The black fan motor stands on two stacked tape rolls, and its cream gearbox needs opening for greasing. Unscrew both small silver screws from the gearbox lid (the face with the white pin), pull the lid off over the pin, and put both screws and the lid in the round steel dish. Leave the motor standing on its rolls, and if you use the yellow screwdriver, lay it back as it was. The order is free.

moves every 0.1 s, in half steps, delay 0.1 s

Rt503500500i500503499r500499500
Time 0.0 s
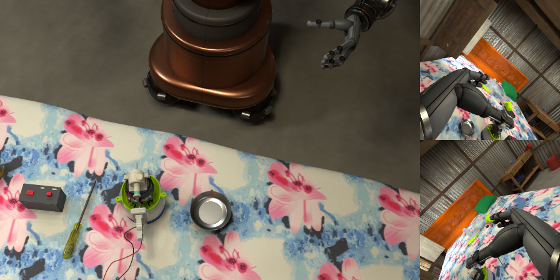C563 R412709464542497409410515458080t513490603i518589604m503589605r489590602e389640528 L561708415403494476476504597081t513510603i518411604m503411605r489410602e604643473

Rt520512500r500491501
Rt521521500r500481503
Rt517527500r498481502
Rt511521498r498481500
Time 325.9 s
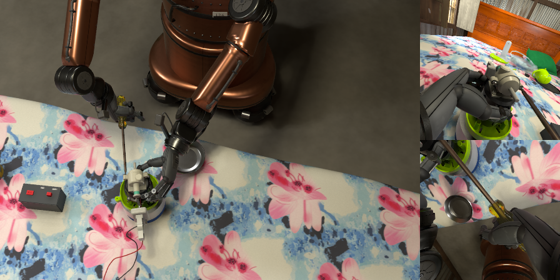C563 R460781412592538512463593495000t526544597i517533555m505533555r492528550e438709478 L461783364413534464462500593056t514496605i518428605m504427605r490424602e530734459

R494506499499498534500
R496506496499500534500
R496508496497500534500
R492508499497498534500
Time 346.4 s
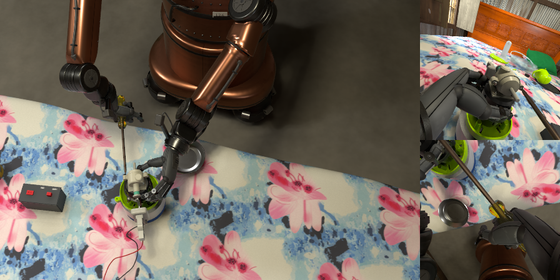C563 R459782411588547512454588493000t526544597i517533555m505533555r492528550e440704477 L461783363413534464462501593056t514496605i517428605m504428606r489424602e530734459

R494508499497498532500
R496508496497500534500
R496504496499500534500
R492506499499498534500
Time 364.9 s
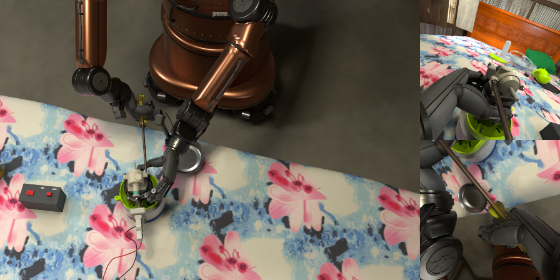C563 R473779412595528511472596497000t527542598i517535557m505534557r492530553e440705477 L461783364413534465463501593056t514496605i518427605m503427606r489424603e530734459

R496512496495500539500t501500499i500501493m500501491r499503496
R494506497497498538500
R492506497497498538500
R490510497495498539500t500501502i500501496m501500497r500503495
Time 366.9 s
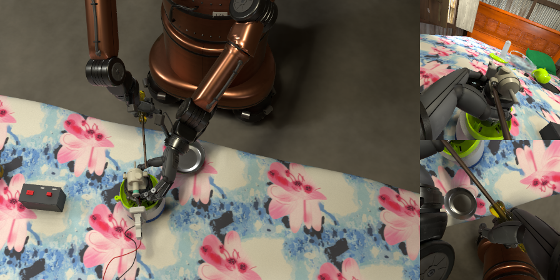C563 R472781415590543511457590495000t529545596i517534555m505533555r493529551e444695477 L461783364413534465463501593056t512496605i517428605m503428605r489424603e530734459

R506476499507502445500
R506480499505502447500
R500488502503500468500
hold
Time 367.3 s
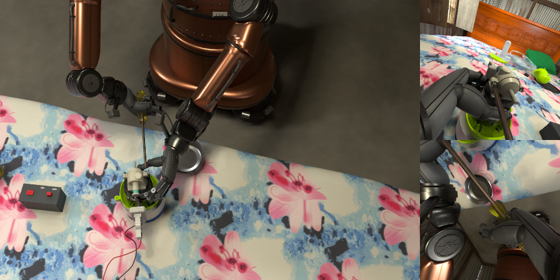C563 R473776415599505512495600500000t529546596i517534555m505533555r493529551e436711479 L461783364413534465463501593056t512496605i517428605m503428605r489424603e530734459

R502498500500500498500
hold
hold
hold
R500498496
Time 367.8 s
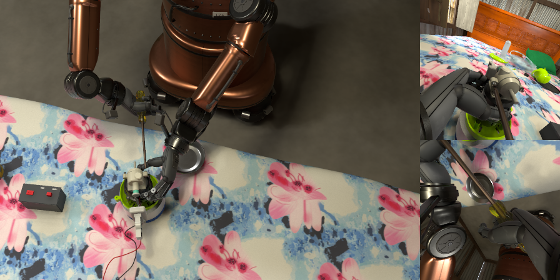C563 R473775415599503512497600501000t529546596i517534555m505533555r493529551e436714479 L461783364413534465463501593056t512496605i517428605m503428605r489424603e530734459

R501498492
R501498490
R501500490
R501500492
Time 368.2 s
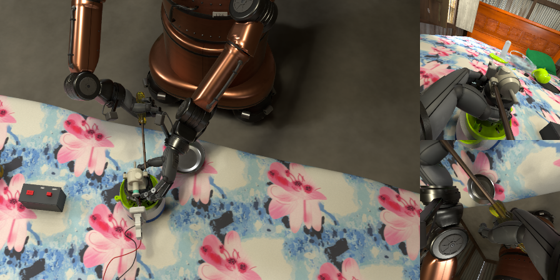C563 R473775413599503512497600501000t529546596i517534555m505533555r493529551e438716478 L461783364413534465463501593056t512496605i517428605m503428605r489424603e530734459

R501498494500500502500
R500502498499500516500
R500510500497500530500
R498510500497498536500
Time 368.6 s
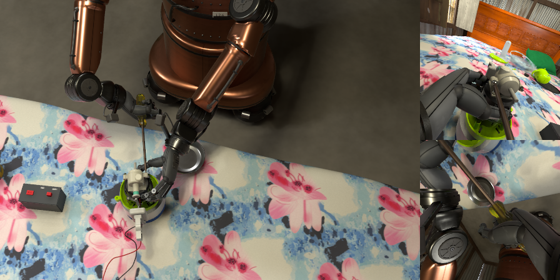C563 R474776412599508511492600500000t529545596i517534555m505533555r493529551e439715478 L461783363413534465463500593056t513496605i517428605m503427606r489424603e530734459

R496512500497498538500
R496512498497498538500
R494512499497498538500
R494510499497498538500
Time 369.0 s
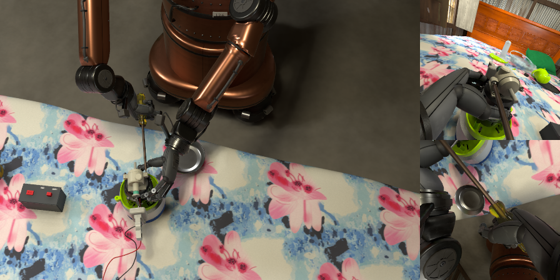C563 R473780413593535511465594497000t529545596i517534555m505533555r493529551e441702477 L461783364413534465463500593056t512496605i517428606m503427606r489424603e530734459

R492510497497498538500
R490510497497498538500
R490506499499498538500
R490506497500498540500
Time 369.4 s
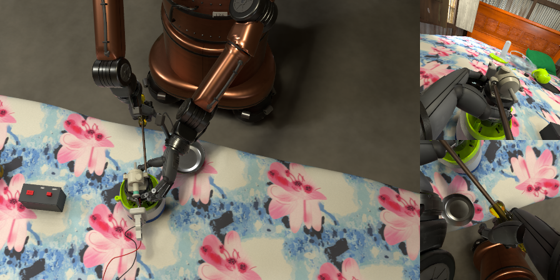C563 R470784413580560510441580493000t529545596i517534555m505533555r493529551e449694476 L461783364413534465463500593056t512496605i517428606m503427606r489424603e530734459

R493508495497500536500
R496506496498500522500
hold
R496496498502498504500
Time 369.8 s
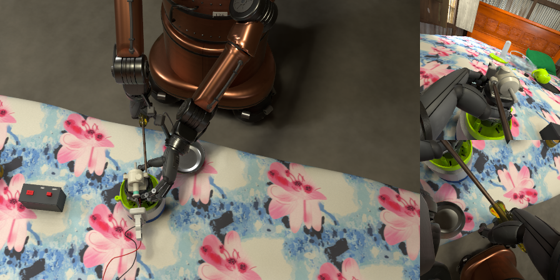C563 R468786412564577508424564492000t529545596i517534555m505533555r493529551e459690475 L461783364413534465463500593056t512496605i517428606m503427606r489424603e530734459

R498496498
hold
hold
R497496512
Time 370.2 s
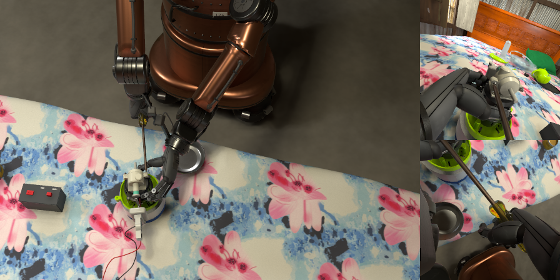C563 R468786412563578508423563491000t529545596i517534555m505533555r493529551e459689475 L461783364413534465463500593056t512496605i517428606m503427606r489424603e530734459

R500498520502500496500 Lt503468495
R505492516506500475500
R510486505508500455500
R510484501505500447500
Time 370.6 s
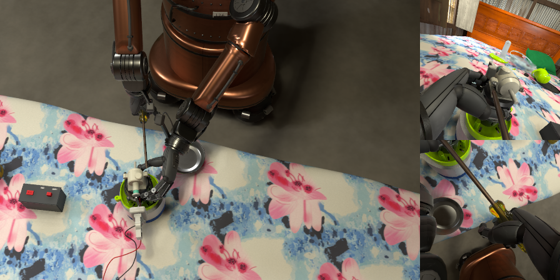C563 R469785415568572509428569493000t529546596i517534555m505533555r493529551e456688476 L461783364413534465463501593056t512496605i517428605m503427606r489424603e530734459

R510482501505500445500
R508480501505500443500
R504478502505500443500
R506478499505502443500
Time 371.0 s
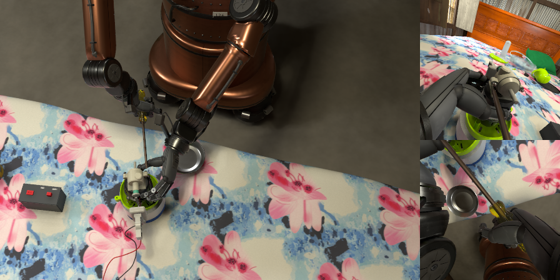C563 R472780415592538512462592497000t529546596i517534555m505533555r493529551e441698477 L461783364413534465463501593056t512496605i517428605m503428606r489424603e530734459

R504478500505502447500
R500488502503500468500
R498496502
R500498500500500498500
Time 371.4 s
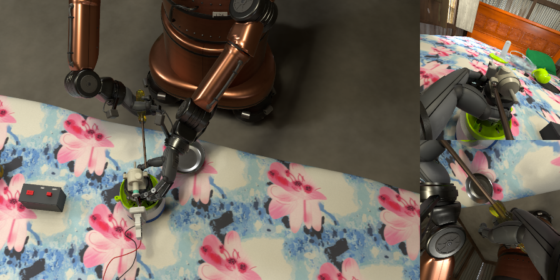C563 R473775415599504512496600500000t529546596i517534555m505533555r493529551e436713479 L461783364413534465463501593056t512496605i517428605m503428605r489424603e530734459

hold
hold
hold
R502500496
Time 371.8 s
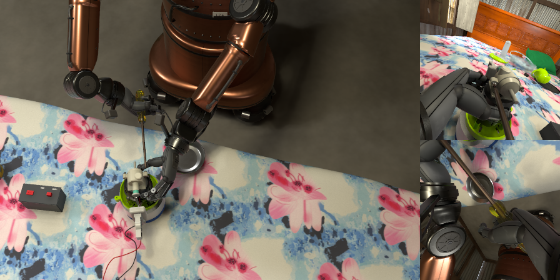C563 R473775415599503512497600500000t529546596i517534555m505533555r493529551e436714479 L461783364413534465463501593056t512496605i517428605m503428605r489424603e530734459

R501502492
R501502490
R501500488
R501498490
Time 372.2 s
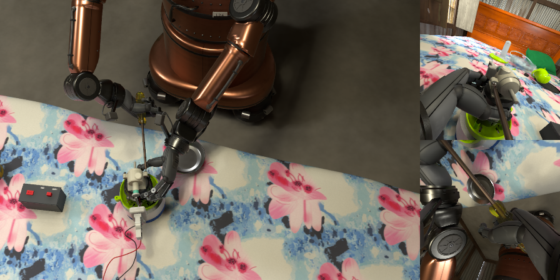C563 R473775414599503512497600500000t529546596i517534555m505533555r493529551e438717479 L461783364413534465463501593056t512496605i517428605m503428605r489424603e530734459

R499500494498500502500
R500506498497500516500
R500510500497500530500
R496510500497498536500
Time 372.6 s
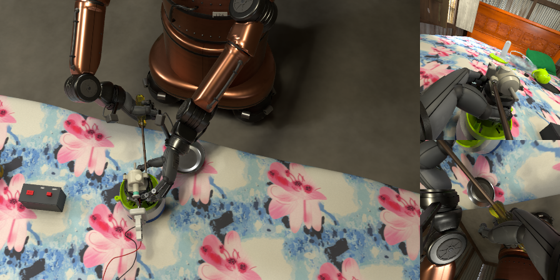C563 R473777412599508512492600499000t529546596i517534555m505533555r493529551e439716478 L461783363413534465463500593056t514496605i517427605m503427606r489424603e530734459

R496510500497498538500
R498510498497500538500
R498510498497500538500
R494510499497498538500
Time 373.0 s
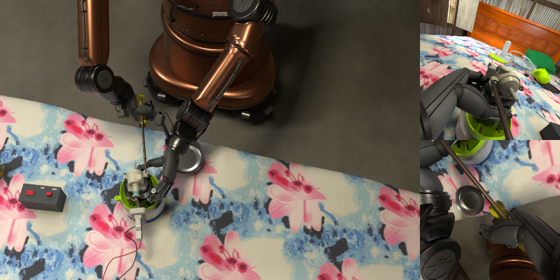C563 R472780413593535511465594496000t529546596i517534555m505533555r493529551e441702477 L461783364413534465463501593056t513496605i517427605m503427606r489424603e530734459

R492510497497498538500
R492510497497498538500
R490508497497498538500
R490508497497498538500
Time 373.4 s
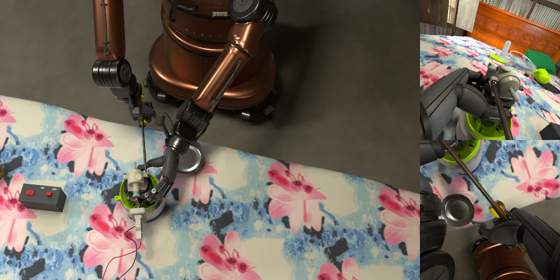C563 R470784412580560510441580493000t529546596i517534555m505533555r493529551e449694476 L461783364413534465463501593056t513496605i517427605m503427606r489424603e530734459

R490506497497498536500
R492500499500498524500
Lt500468495r501504500
hold
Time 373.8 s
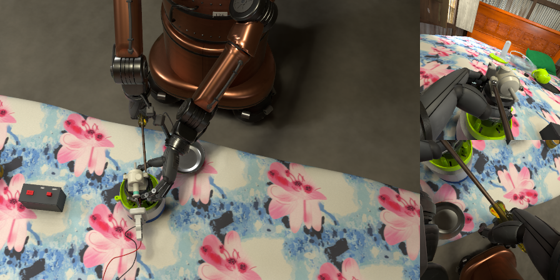C563 R468786412564577508424564491000t529546596i517534555m505533555r493529551e458690475 L461783364413534465463500593056t513496605i517427605m503427606r489424603e530734459

hold
hold
R501500510500500500500
R502498518502500496500
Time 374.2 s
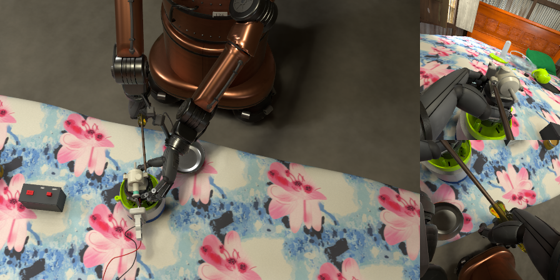C563 R468786413563577508423564491000t529546596i517534555m505533555r493529551e459690475 L461783364413534465463500593056t512496605i517428605m503427606r489424603e530734459

R507494513504500478500
R511488507506500457500
R508482503507500447500
R510482501505500443500
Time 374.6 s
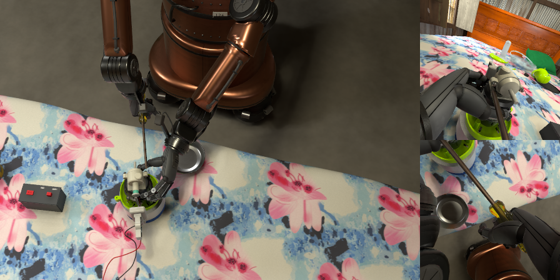C563 R470784415578561510439579493000t529546596i517534555m505533555r493529551e451690476 L461783364413534465463501593056t512496605i517428605m503427606r489424603e530734459

R512480499505502443500
R508478499505502445500
R502478502505500445500
R500480502505500447500
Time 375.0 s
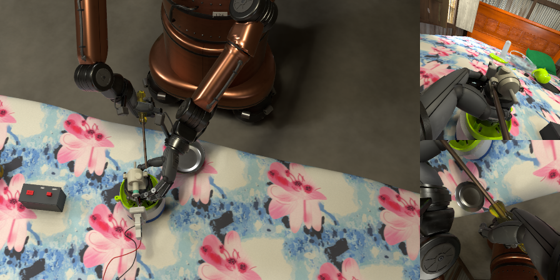C563 R473778415597523511477597498000t529546596i517534555m505533555r493529551e439702478 L461783364413534465463501593056t512496605i517428605m503428606r489424603e530734459

R502488500503502468500
Lt503468495i500521497
R502496500500500498500
hold
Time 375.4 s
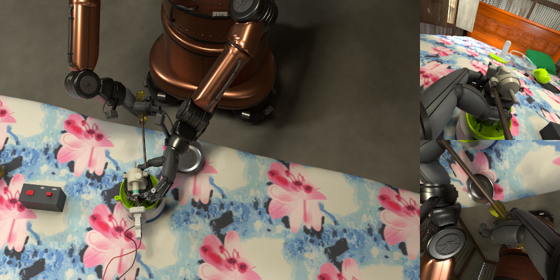C563 R473776415599504511496600500000t529546596i517534555m505533555r493529551e436713479 L461783364413534465463501593056t512496605i518428605m503428605r490424603e530734459

R500500502
hold
hold
R500498500
R500498496
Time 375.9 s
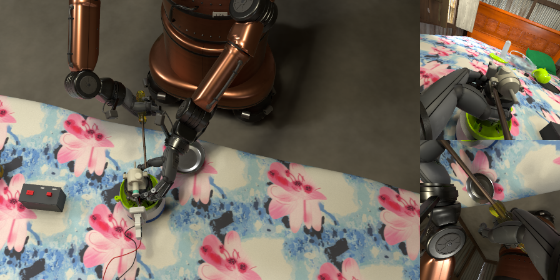C563 R473776415599503511497600500000t529546596i517534555m505533555r493529551e436713479 L461783364413534465463501593056t512496605i518428605m503428605r490424602e530734459

R499500492
R499500490
R501500490
R501500490
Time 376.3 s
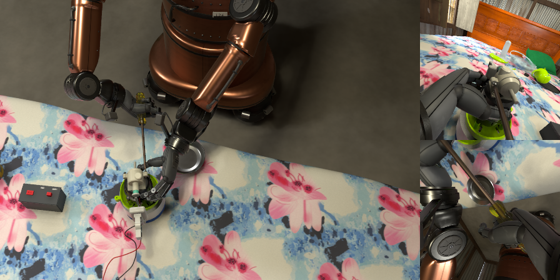C563 R473776413599503511497600500000t529546596i517534555m505533555r493529551e438716479 L461783364413534465463501593056t512496605i518428605m503428605r490424602e530734459

R501498494500500502500
R500500498499500516500
R500510500497500530500
R496510500497498536500
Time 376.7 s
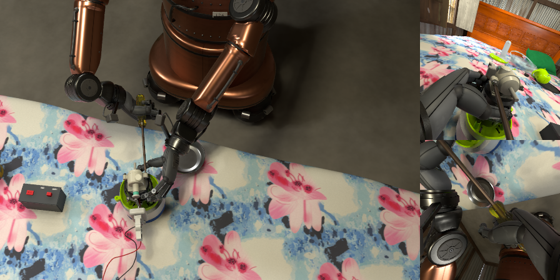C563 R473776412599508511492600500000t529546596i517534555m505533555r493529551e439715478 L461783363413534465463500593056t514496605i518427605m503427606r490424603e530734459

R496510500497498538500
R496510498497498538500
R494512499497498538500
R496512498497500538500
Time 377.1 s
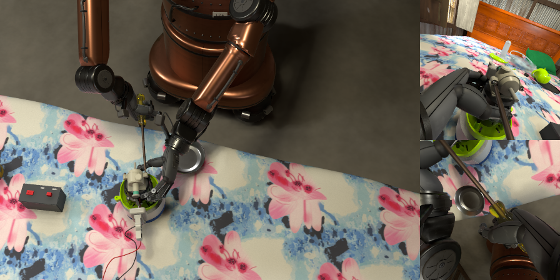C563 R472780412593535510465594496000t529546596i517534555m505533555r493529551e441702477 L461783364413534465463500593056t513496605i518427605m503427606r490424603e530734459

R494510497497500538500
R490508497497498538500
R490508499497498538500
R492510497497500538500
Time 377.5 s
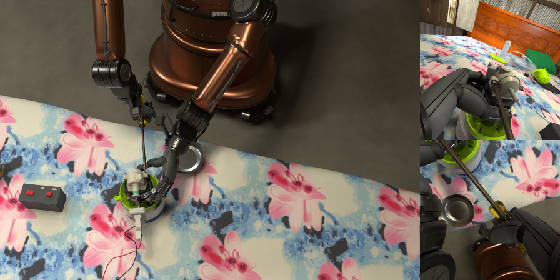C563 R470784412580560509441580494000t529546596i517534555m505533555r493529551e449694476 L461783364413534465463500593056t513496605i518427605m503427606r490424603e530734459

R492506497499500536500
R492502499500498524500
hold
R498498498
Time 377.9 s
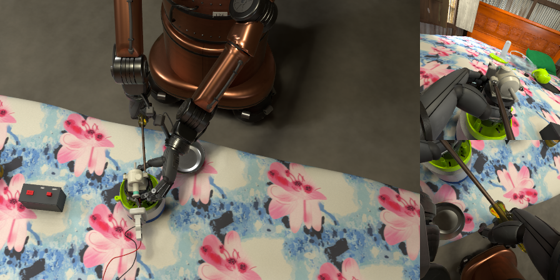C563 R468786412564577507424564492000t529546596i517534555m505533555r493529551e459690475 L461783364413534465463500593056t513496605i518427605m503427606r490424602e530734459

hold
hold
R499500510500500500500
R500498518502500498500
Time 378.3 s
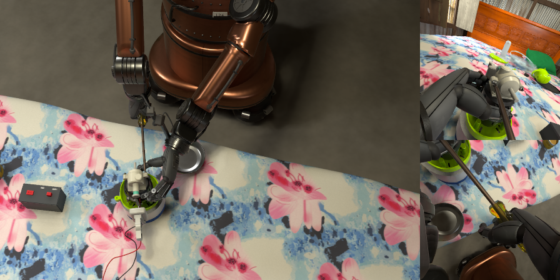C563 R468786412563577507423563491000t529546596i517534555m505533555r493529551e459689475 L461783364413534465463500593056t513496605i518428605m503427606r490424602e530734459

R507492515506500477500
R513486507508500455500
R510480501507500447500
R510482501505500445500
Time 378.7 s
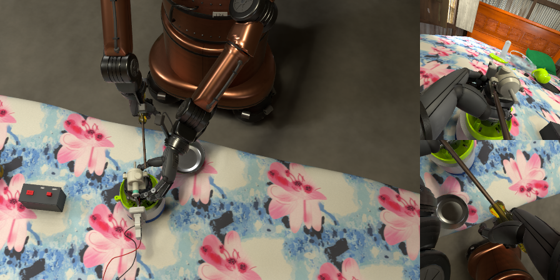C563 R470784415578561509439579495000t529546596i517534555m505533555r493529551e452690476 L461783364413534465463501593056t512496605i518428605m503427605r490424602e530734459

R508480501505500443500
R506478501505500443500
R504478502505500443500
R502480502506500449500
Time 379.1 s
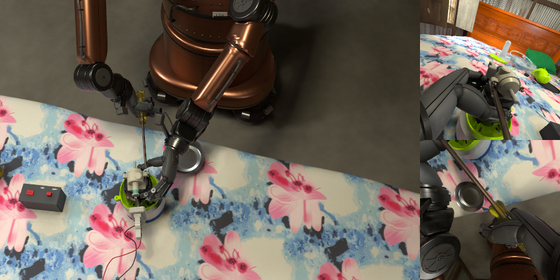C563 R473778415597523511477597499000t529546596i517534555m505533555r493529551e439702478 L461783364413534465463501593056t512496605i518428605m503427605r490424602e530734459

R502488500503502468500
hold
hold
hold
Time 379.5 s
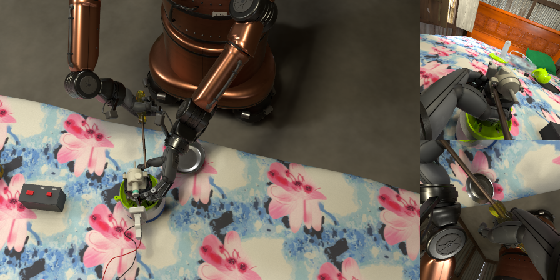C563 R473776415599504511496600501000t529546596i517534555m505533555r493529551e436713479 L461783364413534465463501593056t512496605i518428605m503428605r490424602e530734459

R502498502
R502496502
hold
Lt504468495r500504500
R500498500
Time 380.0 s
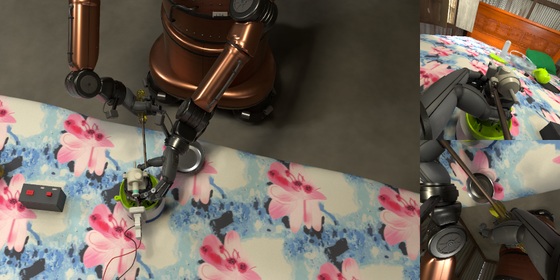C563 R474775415599504511496600501000t529546596i517534555m505533555r493529551e436713479 L461783364413534465463501593056t513496605i518428605m503428605r490424602e530734459

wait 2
R500500496
R499500492
R501500490
R501498490
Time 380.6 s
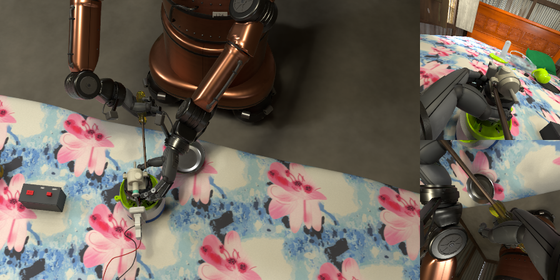C563 R474775414599504511496600501000t529546596i517534555m505533555r493529551e437715479 L461783364413534465463501593056t513496605i518428605m503428605r490424602e530734459

R501498492
R499498494500500502500
R498504498499498516500
R498508500499498530500
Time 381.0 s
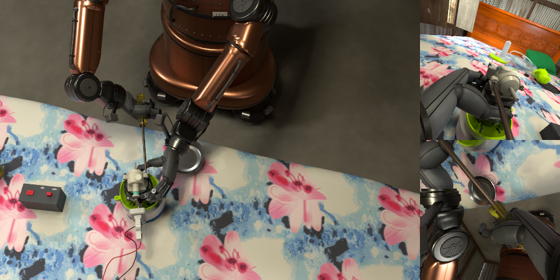C563 R474775412599504511496600501000t529546596i517534555m505533555r493529551e440718478 L461783363413534465463501593056t514496605i518427605m503427606r489424602e530734459

R500510500497500536500
R496510500497498536500
R494512499497498538500
R494512499497498538500
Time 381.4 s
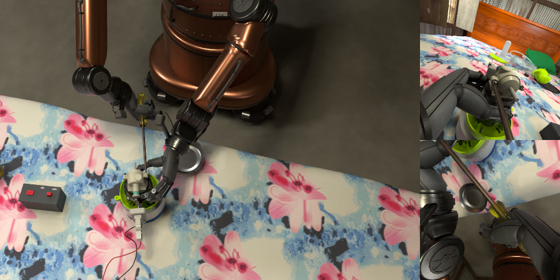C563 R473779412595528511472596498000t529546596i517534555m505533555r493529551e440705477 L461783364413534465463500593056t514496605i518427605m503427606r489424602e530734459

R492510499497498538500
R490510499497498538500 Lt501468495i499522497m501512498r500504500
R494506497499500538500
R494506497499500538500
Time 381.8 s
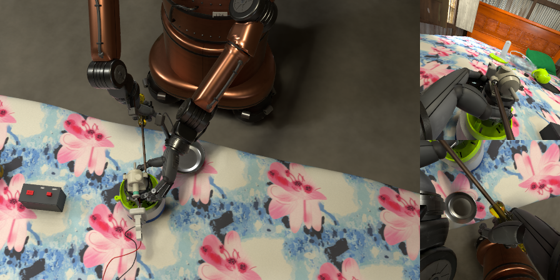C563 R471783412584554510446584495000t529546596i517534555m505533555r493529551e447695476 L461783364413534465463501593056t514496605i518427605m503427606r489424602e530734459

R490508497497498538500
R488508497497498536500
R494502499500500522500
R500500498501500508500 Lt500468495
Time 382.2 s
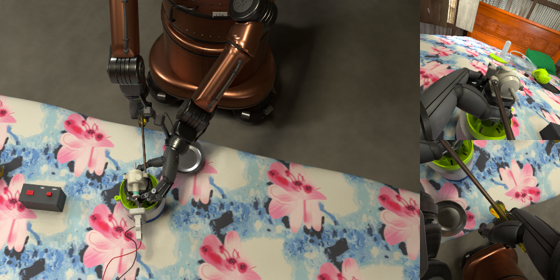C563 R468785412566575508425566492000t529546596i517534555m505533555r493529551e457690475 L461783364413534465463500593056t514496605i517427605m504427606r489424602e530734459

hold
R498498498
hold
hold
R499498512
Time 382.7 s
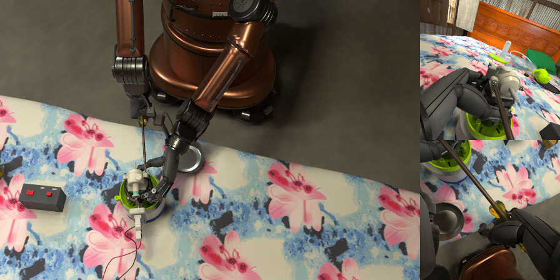C563 R468786412563577507423564492000t529546596i517534555m505533555r493529551e459690475 L461783364413534465463500593056t513496605i517427605m504427606r489424602e530734459

R500498522502500496500
R504490518506500477500
R507488507506498457500
R510484501505500447500
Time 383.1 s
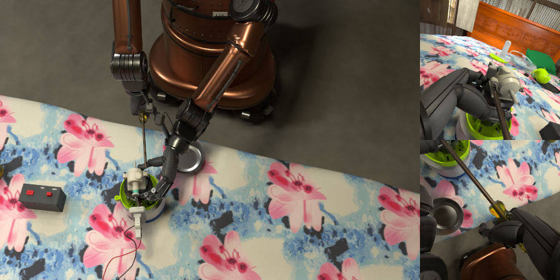C563 R469785415569572509428569493000t529546596i517534555m505533555r493529551e455688476 L461783364413534465463500593056t512496605i517428605m504428605r489424602e530734459

R510482501505500443500
R508478501505500443500
R504478502505500443500
R506478499505502445500
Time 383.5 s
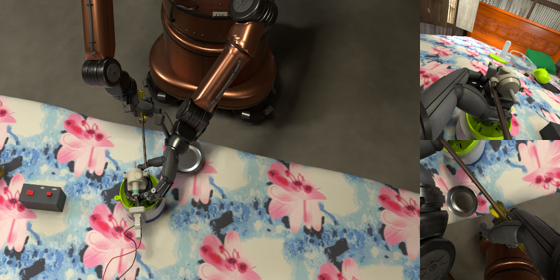C563 R472780415592538511462592497000t529546596i517534555m505533555r493529551e441698478 L461783364413534465463501593056t512496605i517428605m504428605r489424602e530734459

R504480500506502449500
R500486500503500468500
R498496502
R500498502500500498500
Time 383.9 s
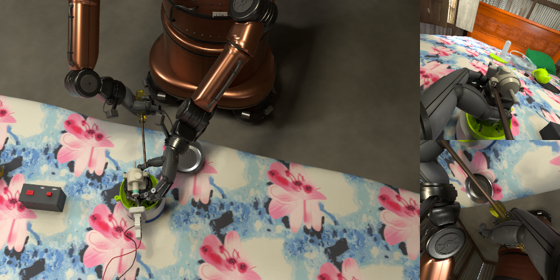C563 R473775415599504512495600501000t529546596i517534555m505533555r493529551e436713479 L461783364413534465463501593056t512496605i517428605m504428605r489424602e530734459

hold
R500500498
R502500496
R503500492
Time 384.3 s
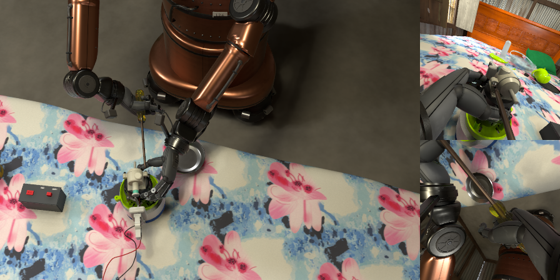C563 R473775415599503511497600501000t529546596i517534555m505533555r493529551e436713479 L461783364413534465463501593056t512496605i517428605m504428605r489424602e530734459

R501498488
R501498488
R501500492 Lt503468495i500520498m499511499
R501502494498500502500
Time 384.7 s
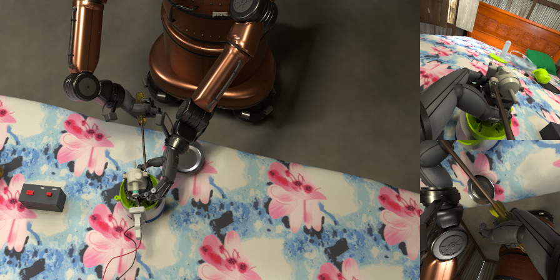C563 R473775413599503512496600501000t529546596i517534555m505533555r493529551e439718478 L461783364413534465463501593056t512496605i517428605m504428606r489424602e530734459

R502504496497500514500
R500506500499500530500 Li499523497m500513498r501505500
R496510502497498536500
R496512500497498538500
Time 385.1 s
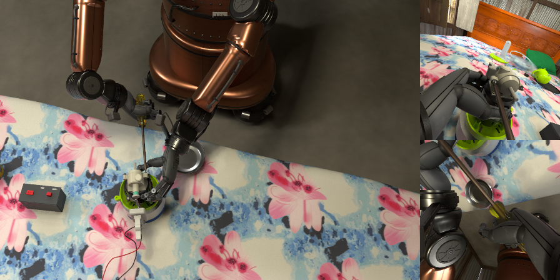C563 R473777412598515511485599499000t529546596i517534555m505533555r493529551e439711478 L461783364413534465463500593056t513495605i517427606m503427606r489424602e530734459

R496512498497498538500
R494510499497498538500
R492510497497498538500
R492510497497498538500
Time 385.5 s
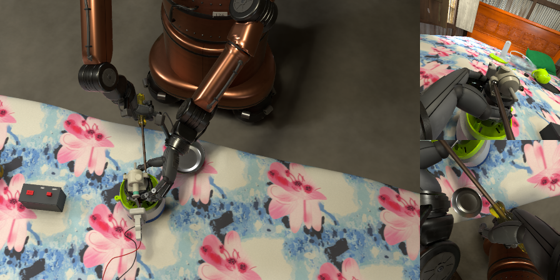C563 R472781412590541511459591496000t529546596i517534555m505533555r493529551e443700477 L461783364413534465463501593056t513495605i517427606m503427606r489424602e530734459

R492510499497498538500
R490508499497498538500
R490508497497498538500
R494508497497500536500
